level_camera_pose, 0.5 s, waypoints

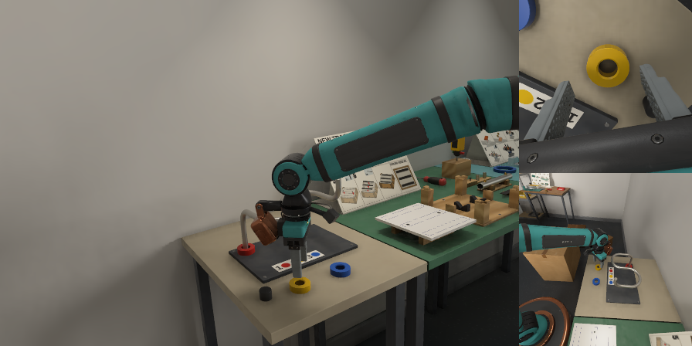R 60 437 800, 0 100 0, -27 0 -96, 68. Camera 501, -2 25 97, 100 9 0
R515609450500600500473500404068

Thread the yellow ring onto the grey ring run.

R515622450500600500473500404068
